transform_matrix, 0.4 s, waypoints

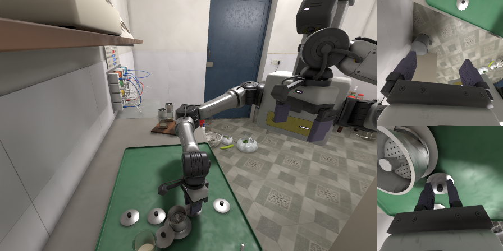R 612 -134 831, 0 0 -100, -37 -93 0, 30. L 475 71 1153, 0 0 -100, -52 -86 0, 94. Base. Camera 940 123 1329, -68 -59 -43, -66 75 2
right matrix: 0.928 -0.373 -0.001 0.612 -0.373 -0.928 0.000 -0.134 -0.001 0.001 -1.000 0.831; gripper: 0.030
left matrix: 0.857 -0.515 -0.001 0.475 -0.515 -0.857 0.001 0.071 -0.001 0.000 -1.000 1.153; gripper: 0.094
base: 0.000 0.000 0.000

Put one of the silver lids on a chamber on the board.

right matrix: 0.928 -0.373 0.001 0.612 -0.373 -0.928 0.000 -0.133 0.000 -0.001 -1.000 0.827; gripper: 0.020
left matrix: 0.857 -0.515 -0.001 0.475 -0.515 -0.857 0.001 0.071 -0.001 -0.001 -1.000 1.152
